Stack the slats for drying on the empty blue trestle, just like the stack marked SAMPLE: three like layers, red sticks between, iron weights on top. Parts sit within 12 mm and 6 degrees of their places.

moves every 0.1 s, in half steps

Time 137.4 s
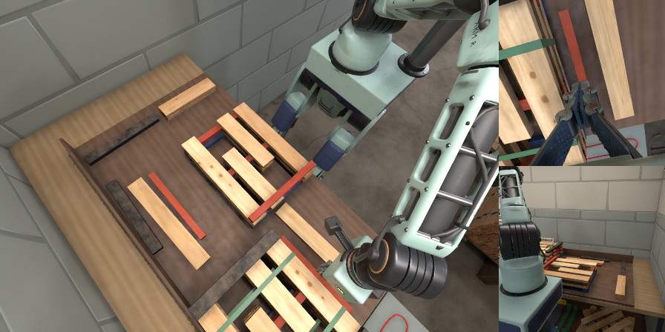C565 R556652251500600500573500569000e579535322

R498538503
R498554503
R499558502
R502554501
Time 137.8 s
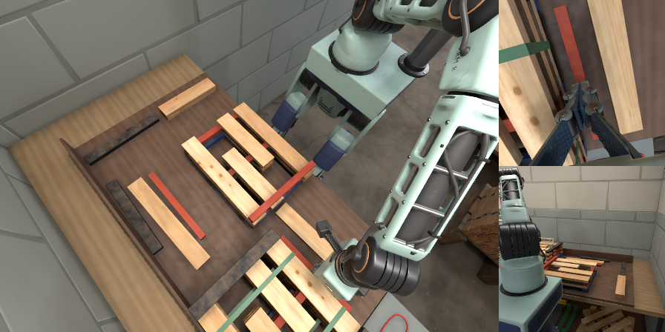C565 R555663251500600500573500569000e578540319

R501542498
R500524500
R502512501
R505508504
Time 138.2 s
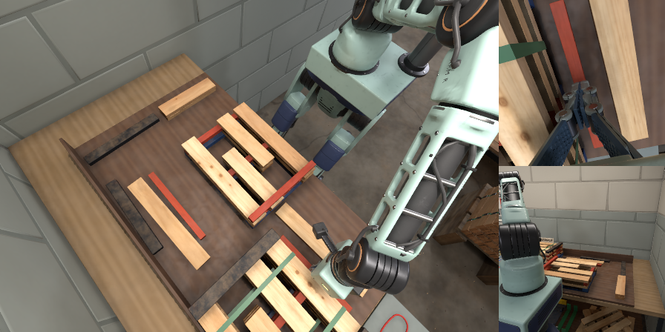C565 R555667251500600499573501569000e577543317

R508508509
R515508514
R515506514
R508498509
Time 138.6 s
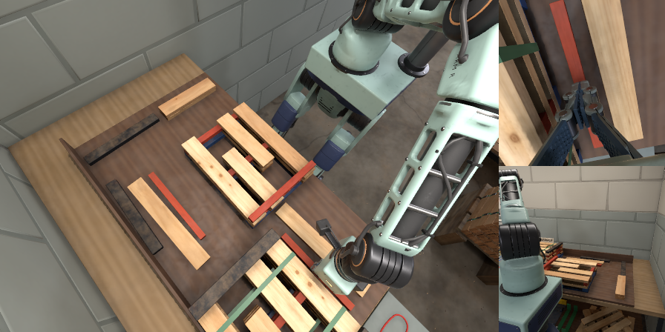C565 R558667253500600499573501569000e579541318

R505488506
R500470500499500502500
R498456499498500503500
R498444499496500505500
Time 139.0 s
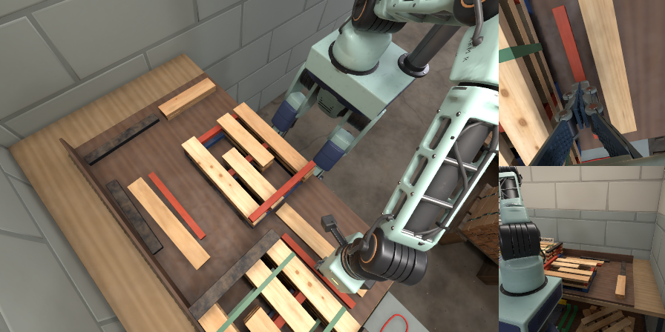C565 R558660253498600498573503569000e580537321

R498432499495500506535
R497430498492500507500
R497442500495500506500
R498458499496500505500
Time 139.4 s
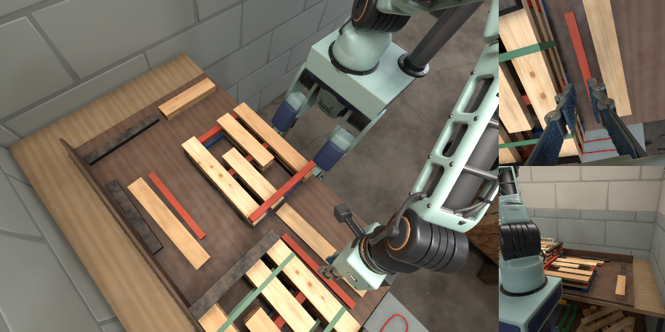C565 R557646253493600493572509568028e583529327

R498472499
R500486500
hold
hold
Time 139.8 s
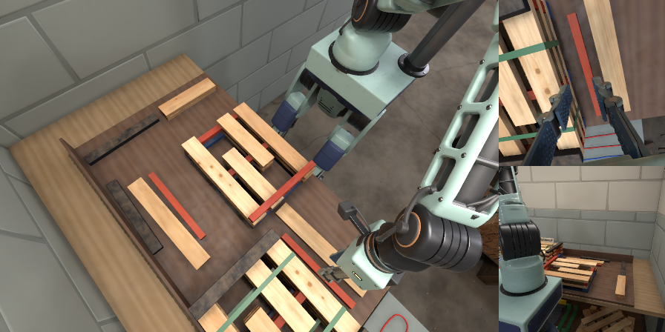C565 R557643253493599493572510568035e584527329

hold
hold
R503528500502496497493
R503556500508494493500
R501568498
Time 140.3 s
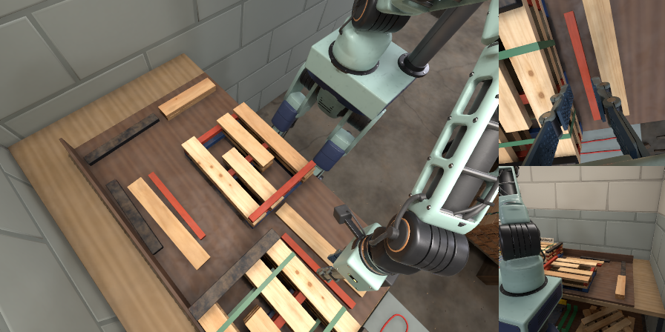C565 R558649253495600496571506570028e582530326

R498566499
R502564501
R500564500
R500552500
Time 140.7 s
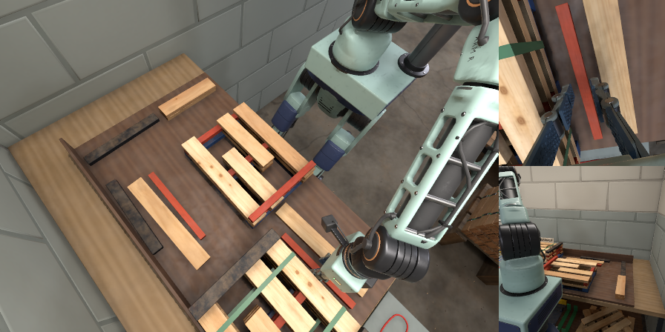C565 R558664253496600497571505571028e581538320

R500536500
R500520500
R499512502
hold
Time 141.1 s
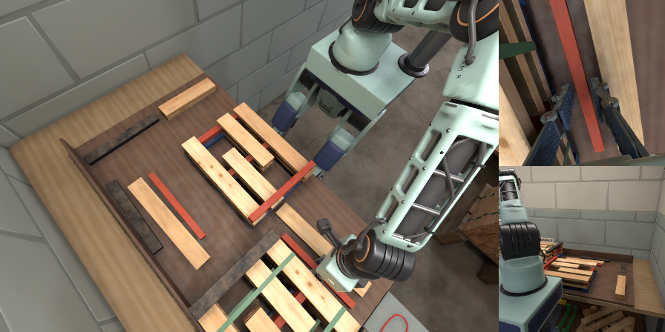C565 R558670253496600496571505571028e581541318

R500500500
hold
R500500500500500500487
R500500500
hold
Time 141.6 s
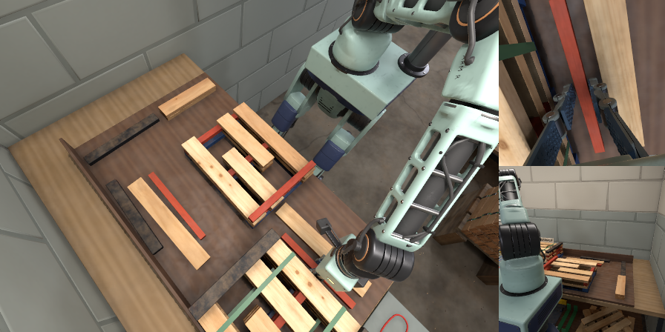C565 R558670253496600496571505571019e581541318

hold
hold
hold
R501496493500500500491
R500492487
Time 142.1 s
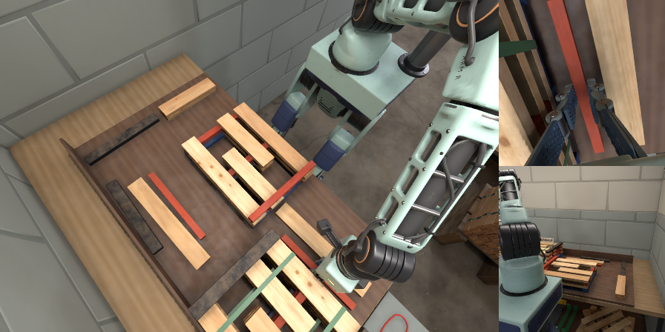C565 R558669252496600496571505570017e581541318

R500478490
R498460499
R495434509
R488420521
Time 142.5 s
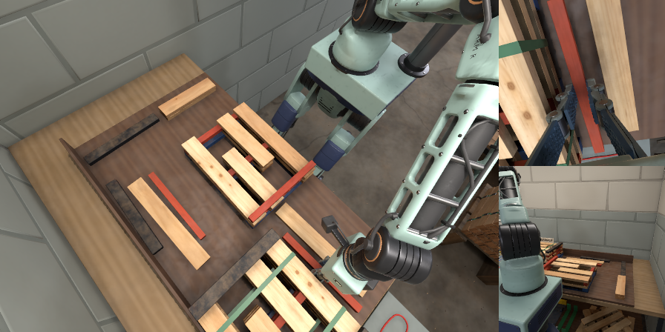C565 R557658253496600496571506570017e581537321

R477422536501492498500
R469434550501482498500
R466450554501474498500
R467462556503466500500
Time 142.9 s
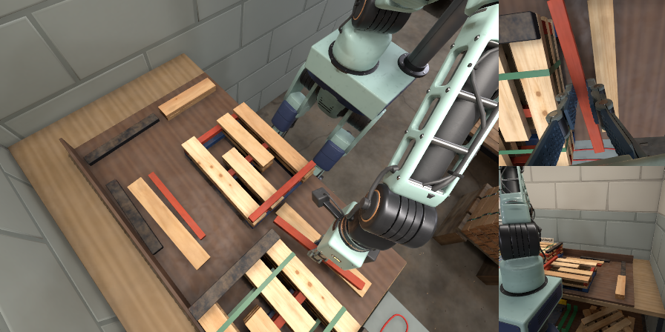C565 R550645263497600495559506581017e578524332

R466470554503462500500
R464474556503462500500e466468544
R462476559504464498500e466470544
R462480559502464497500
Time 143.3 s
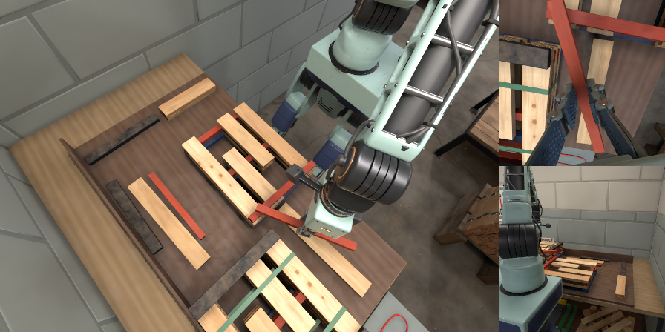C565 R542639276499600496534504594017e571517342

R465484559501462498500
R465486559503462500500
R463488560503464500500
R462492559503464500500
